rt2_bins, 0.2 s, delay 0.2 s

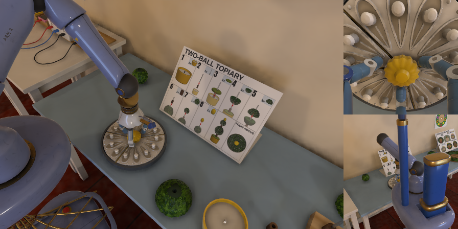R 440 -15 43, 0 1 -100, -99 14 0, 64, tips 0 -40 146, 35 20 147, -33 20 146. Base. Camera 209 -509 743, 44 52 -74, 79 -62 4

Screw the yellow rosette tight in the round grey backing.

0 128 128 128 127 126 214 141 128 128 128 128 128 128 128 128 128 128 128 128
